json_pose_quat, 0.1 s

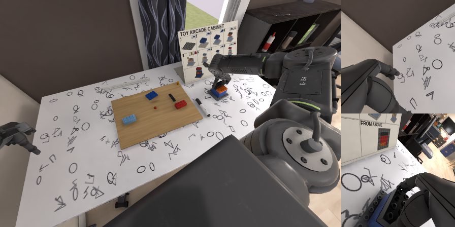R 437 -596 770, 1 0 -100, -2 -100 0, 78, tips 13 -6 104, 20 84 106, 5 84 105, -8 34 52, -18 33 46. L 490 240 903, 0 0 -100, -99 -17 0, 81, tips 12 8 104, 20 -86 105, 5 -87 105, -9 -34 55, -18 -33 50. Base. Head -33 55. Camera 114 -41 1284, 48 -32 -82, -55 -84 0
{"right": {"position": [0.437, -0.596, 0.770], "rotation": [0.002, -1.000, 0.011, -0.006], "gripper": 0.078, "thumb": [0.013, -0.006, 0.104], "index": [0.020, 0.084, 0.106], "middle": [0.005, 0.084, 0.105], "ring": [-0.008, 0.034, 0.052], "little": [-0.018, 0.033, 0.046]}, "left": {"position": [0.490, 0.240, 0.903], "rotation": [0.001, -0.765, 0.644, 0.002], "gripper": 0.081, "thumb": [0.012, 0.008, 0.104], "index": [0.020, -0.086, 0.105], "middle": [0.005, -0.087, 0.105], "ring": [-0.009, -0.034, 0.055], "little": [-0.018, -0.033, 0.050]}, "base": [0.000, 0.000, 0.000], "head": [-0.580, 0.953]}

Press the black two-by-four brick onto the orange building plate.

{"right": {"position": [0.437, -0.596, 0.775], "gripper": 0.076, "thumb": [0.012, -0.006, 0.104], "index": [0.020, 0.085, 0.106], "ring": [-0.008, 0.034, 0.055], "little": [-0.018, 0.033, 0.050]}, "left": {"rotation": [0.000, -0.765, 0.644, 0.002], "thumb": [0.013, 0.008, 0.104], "index": [0.020, -0.085, 0.105]}}
